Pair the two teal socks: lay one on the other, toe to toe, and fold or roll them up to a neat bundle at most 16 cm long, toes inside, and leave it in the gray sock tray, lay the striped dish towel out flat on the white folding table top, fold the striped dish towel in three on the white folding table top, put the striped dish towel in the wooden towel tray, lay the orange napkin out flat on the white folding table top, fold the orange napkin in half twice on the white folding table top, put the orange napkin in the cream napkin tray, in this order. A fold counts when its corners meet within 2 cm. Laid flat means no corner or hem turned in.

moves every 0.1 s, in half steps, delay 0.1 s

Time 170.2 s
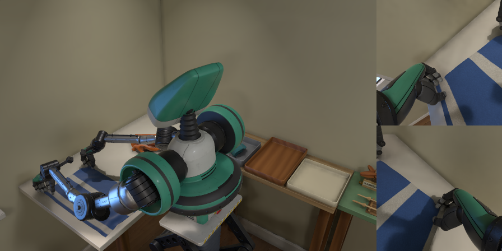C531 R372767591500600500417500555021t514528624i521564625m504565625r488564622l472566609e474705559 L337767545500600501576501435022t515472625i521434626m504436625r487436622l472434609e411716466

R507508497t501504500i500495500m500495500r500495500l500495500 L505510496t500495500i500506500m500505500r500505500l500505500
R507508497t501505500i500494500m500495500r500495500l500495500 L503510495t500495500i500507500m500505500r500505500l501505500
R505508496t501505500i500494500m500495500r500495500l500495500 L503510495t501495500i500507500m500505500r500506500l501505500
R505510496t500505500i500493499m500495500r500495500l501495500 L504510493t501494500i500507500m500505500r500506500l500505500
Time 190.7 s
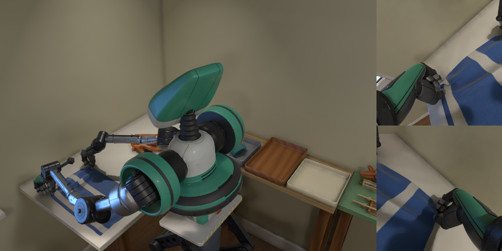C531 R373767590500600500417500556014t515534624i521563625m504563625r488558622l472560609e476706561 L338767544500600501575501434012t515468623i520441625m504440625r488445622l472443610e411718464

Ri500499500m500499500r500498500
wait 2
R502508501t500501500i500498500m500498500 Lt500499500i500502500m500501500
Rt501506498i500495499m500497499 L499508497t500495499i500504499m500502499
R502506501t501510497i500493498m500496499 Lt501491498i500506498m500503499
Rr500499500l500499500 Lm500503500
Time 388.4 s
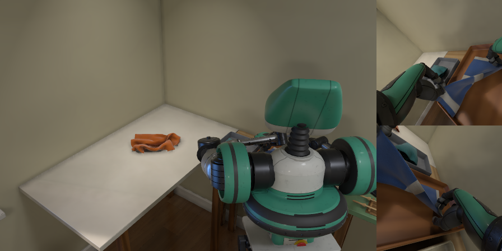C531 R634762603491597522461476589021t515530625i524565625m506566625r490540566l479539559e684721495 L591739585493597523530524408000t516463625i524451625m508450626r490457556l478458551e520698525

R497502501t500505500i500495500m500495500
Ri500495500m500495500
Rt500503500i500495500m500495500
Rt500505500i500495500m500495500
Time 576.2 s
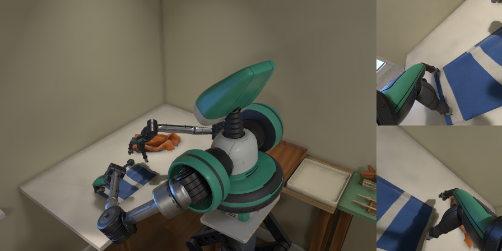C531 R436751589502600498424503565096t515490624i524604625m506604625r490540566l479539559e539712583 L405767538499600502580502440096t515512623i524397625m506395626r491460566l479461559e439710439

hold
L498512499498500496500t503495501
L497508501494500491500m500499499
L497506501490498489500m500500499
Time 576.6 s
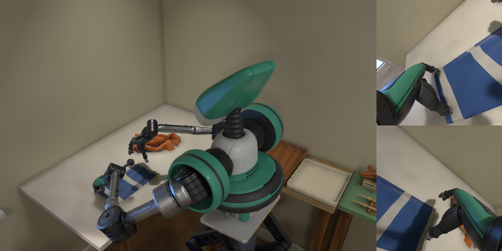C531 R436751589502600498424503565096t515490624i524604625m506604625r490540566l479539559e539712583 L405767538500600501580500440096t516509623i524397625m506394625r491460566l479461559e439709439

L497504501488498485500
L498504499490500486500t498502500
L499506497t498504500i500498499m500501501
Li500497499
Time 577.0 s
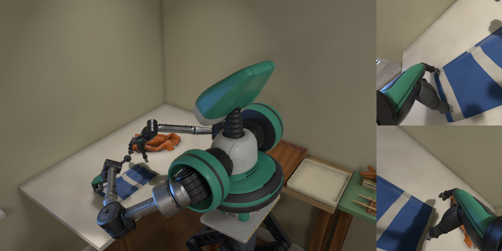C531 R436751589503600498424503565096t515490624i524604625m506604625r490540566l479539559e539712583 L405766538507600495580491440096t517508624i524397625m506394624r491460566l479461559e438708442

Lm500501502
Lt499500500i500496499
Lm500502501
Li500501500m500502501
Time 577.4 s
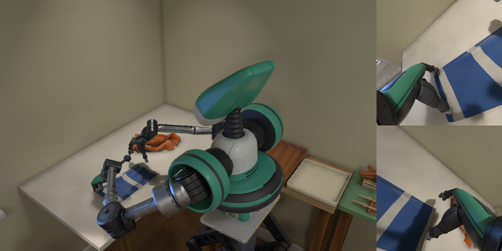C531 R436751589502600498424503565096t515490624i524604625m506604625r490540566l479539559e539712583 L405765538507600495580491440096t515511623i524394624m507394625r491460566l479461559e438708442

R503498507 L501504498498500499500
R511496517502498501500 L502494497
R522492529502496501500 L502484497500502500500
R530490538501494503500 L500472500502504504500
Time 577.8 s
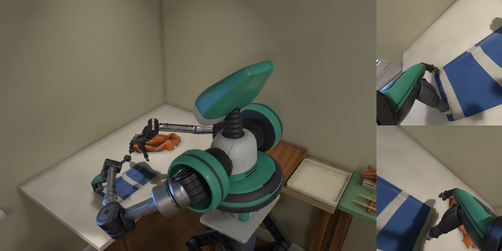C531 R438750593502600499423502564096t515490624i524604625m506604625r490540566l479539559e542711585 L405764538507600495579492440096t515511623i524396624m507396626r491460566l479461559e438708442

R531490544501492503500e540490526 L505472503504502505500
R529492547502492501500 L511480509504500505500m500499499
R523494549502492501500 L517488518502500504500
R518494545500492500500 L524492525502500504500
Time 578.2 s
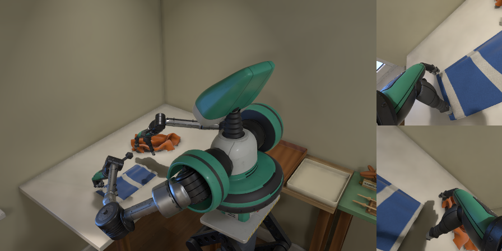C531 R444749602501600500420501560096t515490624i524604625m506604625r490540566l479539559e548710589 L406760539503600498579496439096t515511623i524396624m507396626r491460566l479461559e437707441

R514496538500494500500 L526496526
R509496530500496500500 L522498521502500501500
R505498518 L515498514
hold
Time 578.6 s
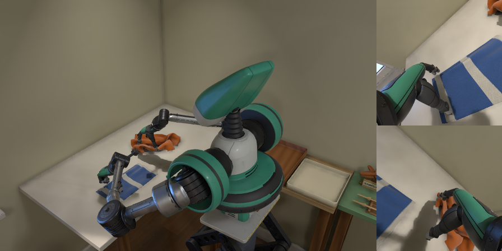C531 R446748609501600500417501556096t515490624i524604625m506604625r490540566l479539559e551708591 L411759545502600499579498439096t515511623i524396624m507395625r491460566l479461559e438709444

hold
R500500500 L502500501i500501500m500501500
L506500509t500495501i500508501m500507500
L514500519500502500500t500490501m500506500
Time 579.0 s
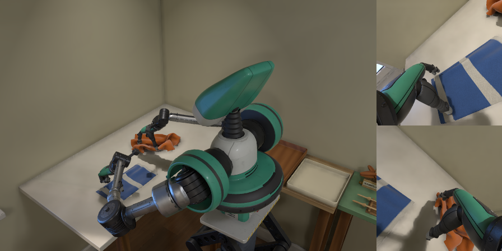C531 R446748610501600500417501556096t515490624i524604625m506604625r490540566l479539559e552708591 L411759545502600499579498439096t515511623i524397625m507395625r491460566l479461559e438709445

L520500527502502501500t500493500i500507500m500506500e502498523
L523500534502502501500t500495500m500505500
L523498534i500502500m500503500
L523502531501502503500m500503500
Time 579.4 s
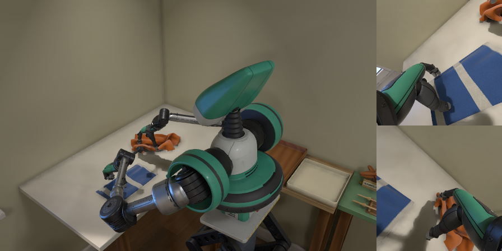C531 R446748610501600500417501556096t515490624i524604625m506604625r490540566l479539559e552708591 L416759552501600500578499438082t515502624i524405625m507404625r491460566l479461559e439709450

L519502526501504503500
L517502521
L514502516502502501500
L508504513502502501500
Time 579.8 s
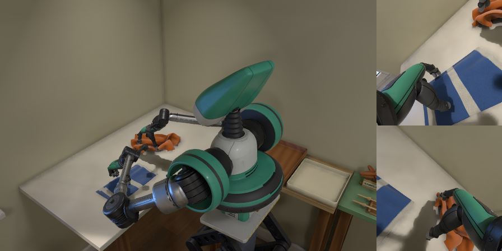C531 R446748610501600500417501556096t515490624i524604625m506604625r490540566l479539559e552708591 L420759557500600500577500436081t515501624i524406625m506405625r491460566l479461559e440710455

L506506509
L504508505502502501500
L502514501
L499520497
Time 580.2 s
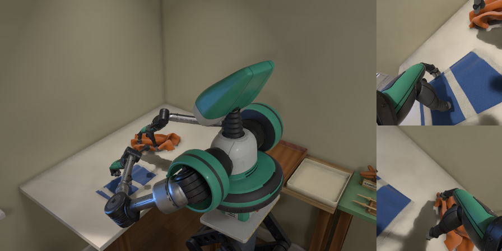C531 R446748610501600500417501556096t515490624i524604625m506604625r490540566l479539559e552708591 L421761559499600501576501435080t515501624i524406625m506405625r491460566l479461559e441711457

L501520498
L500516500
hold
L500502500
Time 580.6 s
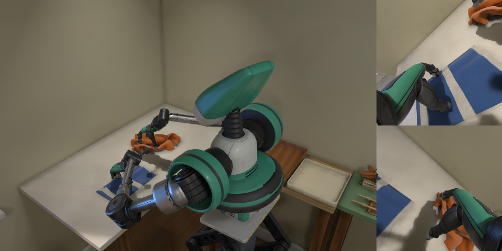C531 R446748610501600500417501556096t515490624i524604625m506604625r490540566l479539559e552708591 L421765559499600501576501435080t515501624i524406625m506405625r491460566l479461559e442712457

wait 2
L500502500
L500504500
L500506500
L500506500
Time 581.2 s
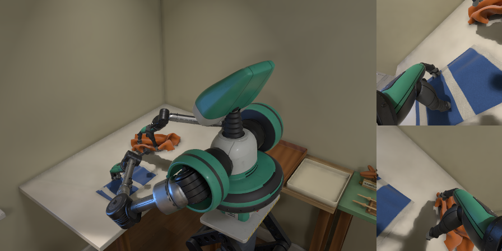C531 R446748610501600500417501556096t515490624i524604625m506604625r490540566l479539559e552708591 L421766559499600501576501435080t515501624i524406625m506405625r491460566l479461559e442713457

L501508498
L501508498
L501508498
L500510500
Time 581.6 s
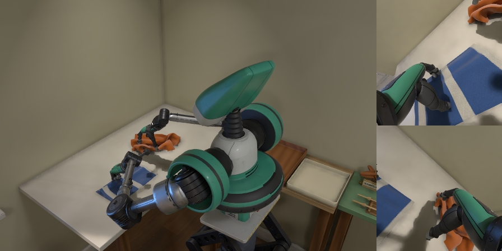C531 R447748610501600500417501556096t515490624i524604625m506604625r490540566l479539559e552708591 L421766559499600501576501435080t515501624i524406625m506406625r491460566l479461559e442713457

hold
L501508498t500499500
Lm500500501
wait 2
L500508500t500502500i500496500m500496500
L499508502i500497500m500495500
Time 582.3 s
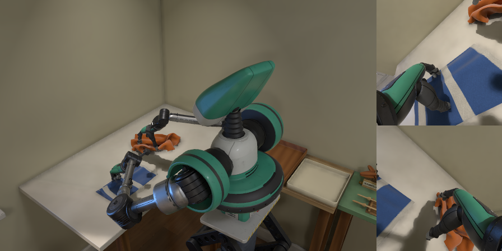C531 R447748610501600500417501556096t515490624i524604625m506604625r490540566l479539559e552708591 L421766559499600501576502435080t515501624i524406625m506406625r491460566l479461559e443713457

L496510502t501503500
Lm500496500
L500508500
L501508498m500496501
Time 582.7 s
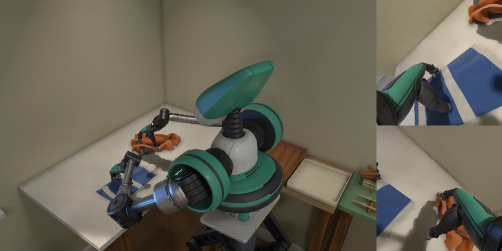C531 R447748610501600500417501556096t515490624i524604625m506604625r490540566l479539559e552708591 L420767559499600501576501435086t515504624i524403625m506403625r491460566l479461559e443713458

hold
Lt501500501
hold
Lm500498500
Li500501500m500498499
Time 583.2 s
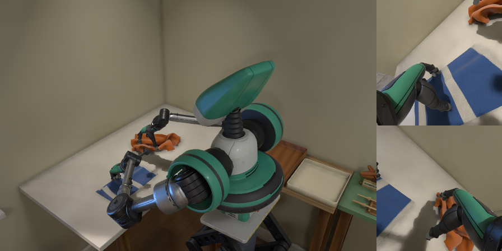C531 R447748610501600500417501556096t515490624i524604625m506604625r490540566l479539559e552708591 L420766559499600501576501435087t515504625i524403625m506401626r491460566l479461559e443713458

Lt500494501i500504501m500502500r499500499l500500499
L500510500i500503501m500502500
L499508502500502500500t500498500i500499500m500501500
L496508502t501502500i500496500m500499500r500500501l500500501
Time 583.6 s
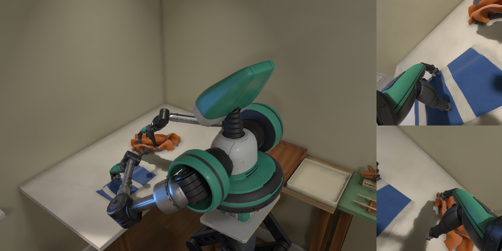C531 R447748610501600500417501556096t515490624i524604625m506604625r490540566l479539559e552708591 L420766560500600501576501435085t514503625i524405626m506401626r490460565l479461559e443713458

L497508501t501504499i500495499
Li500495499m500498499
Lt500503499m500497499
Li500499500m500497500
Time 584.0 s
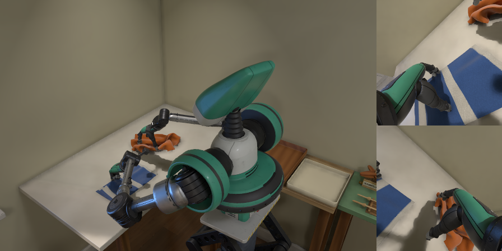C531 R447748610501600500417501556096t515490624i524604625m506604625r490540566l479539559e552708591 L420767560500600501576501434090t515506624i524400625m506401625r490460566l478461560e443713458

hold
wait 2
L500508500t501506499i500497500m500495500
L497508501
L497508501t501506498m500494500
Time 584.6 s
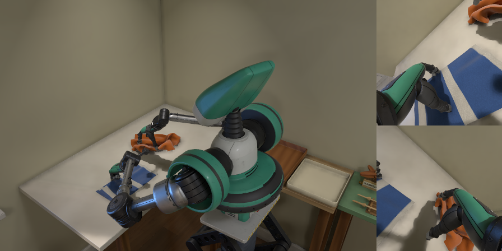C531 R447748610501600500417501556096t515490624i524604625m506604625r490540566l479539559e552708591 L419767560500600501576501435093t515507624i524398625m506399625r490460566l478461560e443713458

Lt501505498
Lm500494500
Lt500504499
Lt500502499
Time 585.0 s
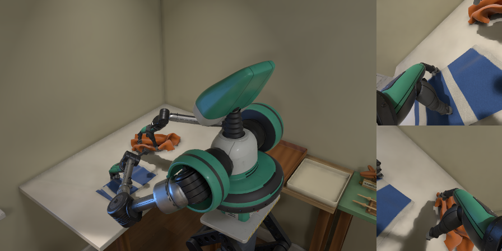C531 R447748610501600500417501556096t515490624i524604625m506604625r490540566l479539559e552708591 L419767560499600501576501434096t516511623i524396625m506397625r490460566l478461560e443713458

Lt500500499
Lt500498500
Lt500497501
L500506500t500496501
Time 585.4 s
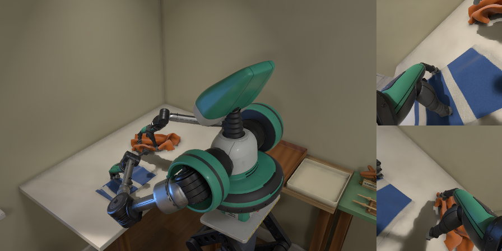C531 R447748610501600500417501556096t515490624i524604625m506604625r490540566l479539559e552708591 L419767560499600502576502434096t515511622i524396625m506395625r490460566l478461560e443713458

Lt500494502
L497504501496500495500t500494501
L496500502489500488500m500499499
L496498502487500487500t501497500
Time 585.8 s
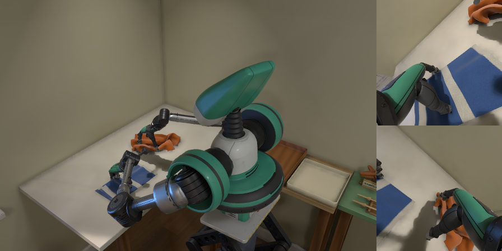C531 R447748610501600500417500556096t515490624i524604625m506604625r490540566l479539559e552708591 L419766561503600498576497435095t515505624i524396625m507394625r490460566l478461560e443712460

Lt500503500m499500500
Lt500505500m500501500
Li500501500m500501501
hold
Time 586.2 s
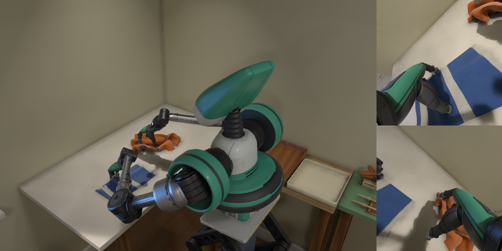C531 R447748610501600500417501556096t515490624i524604625m506604625r490540566l479539559e552708591 L419766561505600496575493435096t515509624i523396625m506394624r490460566l478461560e443711462

Lm500502501
hold
L501500498t500492501i500507501m500507501
L501488498t500486501i500513501m500513501
L501476498t499486500i500513500m500513500
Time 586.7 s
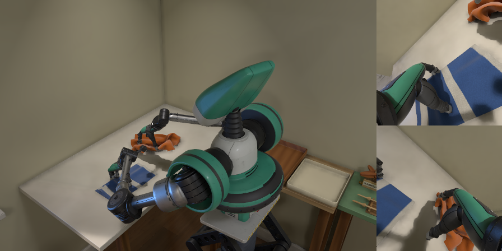C531 R446748610501600500417501556096t515490624i524604625m506604625r490540566l479539559e552708591 L419765560505600495575493435085t516502625i523404626m506401625r490460566l478461560e442711461

L500464500503500499500t499489500i500510500m500512500
L498468499t500489500i500510500m500512500
L498480499500498500500t500487500i500511500m500512500
L495492497498498499500t500488500i500511500m500512500
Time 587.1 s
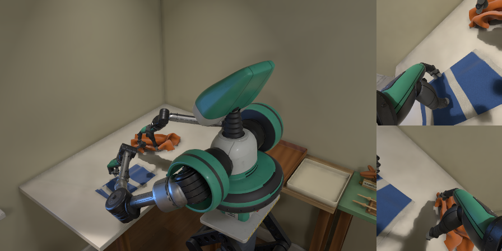C531 R446748610501600500417501556096t515490624i524604625m506604625r490540566l479539559e552708591 L419759560505600497575494435059t515490625i523416626m506415625r490460566l478461560e441710461

L493494496t500490500i500511500m500512500
L488494492497498498500t500500499i500501500m500501500
L485496490t501494499i500504499m500504499r500500499l501500499
L482496488499498497500t500498500i500504500m500504500r500500501l501500500
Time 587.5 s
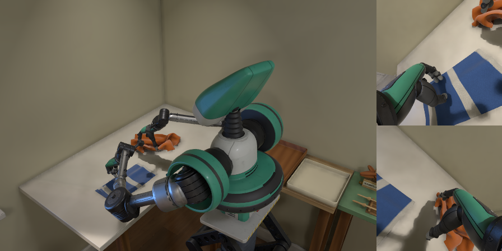C531 R446748610501600500417501556096t515490624i524604625m506604625r490540566l479539559e552708591 L417758559507600495576492436040t515480624i523425626m506425625r490460566l478461560e441709461

L477496485499498497500i500505500m500505500r500500501
L472496484i500501500m500501500r500500501
L469496482498500499500t500491499i500504499m500504499r500500498l500500499
L465496480497498498500t500498500i500501500m500501500r500500499l499500500
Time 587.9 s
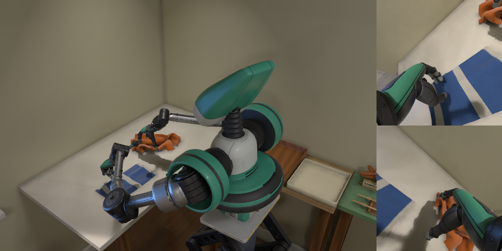C531 R446748610501600500417501556096t515490624i524604625m506604625r490540566l479539559e552708591 L411757555508599494577490437031t515476624i523430625m506429625r490460566l479461559e439708458

L462498478t500494499i500504500m500504500r500500498l500500499
L461498475499498497500t500504500i500498500m500499500r500500501l500500501
L456498472m500499500
L453498470498500499500i500498500e488486485
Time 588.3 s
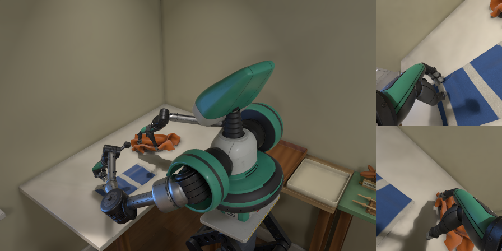C531 R446748610501600500417501556096t515490624i524604625m506604625r490540566l479539559e552708591 L403757551510599493577488438027t515474624i523432625m506431625r490460565l478461559e438707456

L450500470498498499500
L450500470498498499500
L454498472498498499500
L461498475
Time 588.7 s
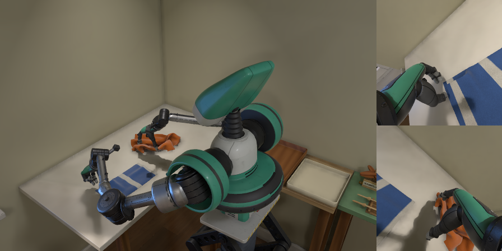C531 R446748610501600500417501556096t515490624i524604625m506604625r490540566l479539559e552708591 L393757544511599492578486439031t515476624i523430625m506430625r490460566l478461560e437704454

L468500479498500499500
L480500487
L492500495
hold
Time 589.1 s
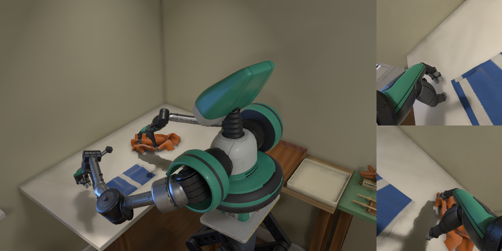C531 R446748610501600500417501556096t515490624i524604625m506604625r490540566l479539559e552708591 L387757541512599491578485439031t515476624i523430625m506430625r490460566l478461560e436703453

hold
hold
R503500485t500508501i500493501m500494500 L515498495502500501500t500506500i500493500m500493500
R505500467t500513501i500487501m500489500 L529498492t500512500i500488500m500488500
R507500452500502500500t500513500i500487500m500488500 L540498486503500502500t500512500i500488500m500488500
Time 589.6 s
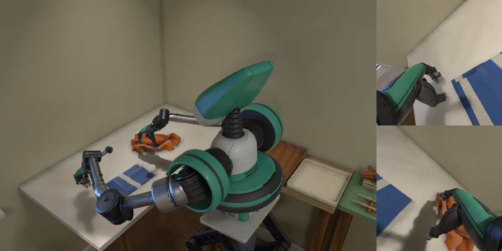C531 R447748609501600500417501556096t515491624i524603625m506603625r490540566l479539559e552708591 L388757540512599492578485439033t515477624i523429625m506429625r490460566l478461560e436703452

R509502446t500510499i500490499m500488500 L549498484502502504500i500492500
R510504444499502502500t499503500i500501500m500497500 L549500484502502504500
R509506446499502502500t500507500i500496500m500494500r500500499 L545502486503502502500
R508508451500502500500t500505500m500498500r499500500 L542500487503502502500
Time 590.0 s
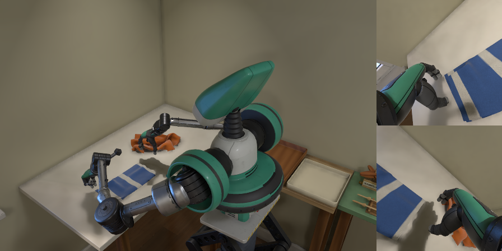C531 R448748598500600500418500557069t515505624i524589625m506589625r490540566l479539559e554711590 L397757537509599494578489438057t515489624i524417625m506417625r490460566l478461560e436706443

R506510454500502500500i500496500m500495500 L539500487502502504500e500500471
R504510457500504500500m500499500e498506496 L536502488502502504500
R504512460t500508500i500496500m500495500r500500499l500500499 L533502490503502502500
R504512464500502500500t499500500i500498500m500498500r501500500l501500500 L530500491503502502500
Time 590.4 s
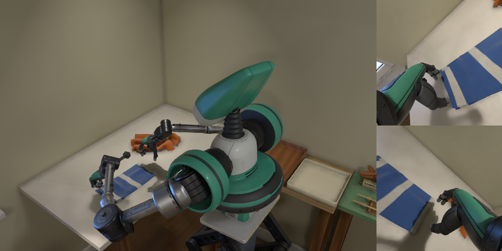C531 R450751588500600500419500559060t515510624i524586626m506585625r489540566l478539559e554713589 L406757535506600496577493437058t515489624i524417625m506417625r490460566l478461560e437706437

R505516467500502500500t500503500m500498500 L527500491502502504500
R505514474500502500500t500496500i500499500 L523502494502500504500
R504514479500502500500i500499500 L518502495503500502500
R503518485500502500500 L515502495503502502500
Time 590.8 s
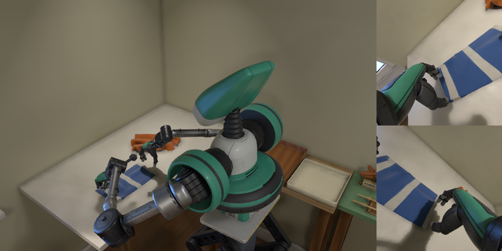C531 R451754581499600500420499561055t515513624i524584625m506583625r490540566l479539559e554715587 L411757533503600498577497436058t515489624i524417625m506417625r490460566l478461560e438707433

R501520487500502500500 L512504496502502504500
R501520491500504500500 L507506497502502504500
R500522496 L504508498503502502500
R500526500 L501520498502500501500
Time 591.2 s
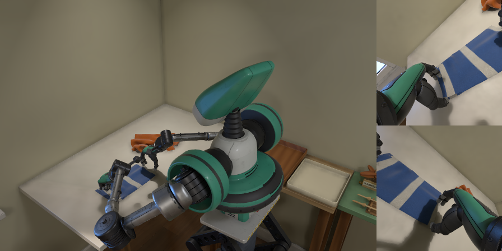C531 R451758578499600500422499562058t515511624i524583625m506583625r490540566l479539559e554718585 L414758532500600500576500435058t515489624i524417625m506417625r490460566l478461560e439708431

R500530500 L500528500
R501526498 L502526501
R503518499 L500520500
R500508500 L500512500
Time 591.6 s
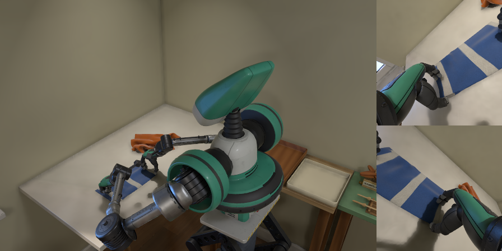C531 R451764578500600500422499563058t515511624i524583625m506583625r490540566l479539559e554719584 L414763532500600501576501435058t515489624i524416625m506417625r490460566l478461560e440710430

hold
R500500500
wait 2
R502502501 L501502498
R500504500 L501504498
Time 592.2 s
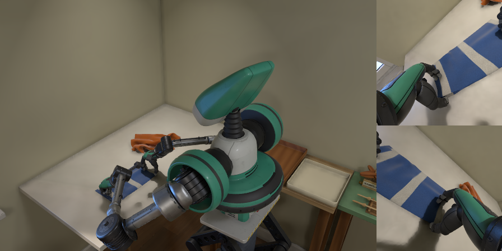C531 R451765578499600500422499562058t515511624i524583625m506583625r490540566l479539559e554720584 L414765532500600501576501435058t515489624i524416625m506417625r490460566l478461560e440710431

R500504500 L500506500
R501504498
R500506500 L500504500
R500506500 L500506500
